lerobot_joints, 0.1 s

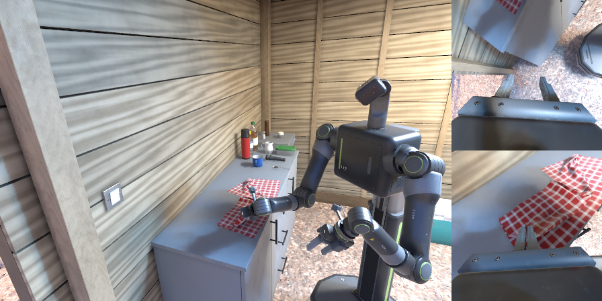R joints 38 -12 70 -62 -107 85, 594 -236 96, 7 -79 -61, -100 -5 -5, 3. L joints 21 20 121 51 -107 -77, 497 178 160, 32 -50 -81, -85 21 -47, 55. Torso joints 772. Camera 1047 769 830, -33 -88 -34, -93 37 -6
{"right_j1.pos": 38.2, "right_j2.pos": -11.7, "right_j3.pos": 69.9, "right_j4.pos": -61.7, "right_j5.pos": -107.0, "right_j6.pos": 85.1, "right_grip.pos": 3, "left_j1.pos": 21.2, "left_j2.pos": 19.8, "left_j3.pos": 121.1, "left_j4.pos": 51.0, "left_j5.pos": -106.5, "left_j6.pos": -76.8, "left_grip.pos": 50, "t1.pos": 772.0}

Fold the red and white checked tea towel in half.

{"right_j1.pos": 40.5, "right_j2.pos": -13.8, "right_j3.pos": 58.2, "right_j4.pos": -61.7, "right_j5.pos": -106.6, "right_j6.pos": 94.3, "right_grip.pos": 5, "left_j1.pos": 21.2, "left_j2.pos": 19.8, "left_j3.pos": 121.1, "left_j4.pos": 51.0, "left_j5.pos": -106.5, "left_j6.pos": -76.8, "left_grip.pos": 50, "t1.pos": 772.0}
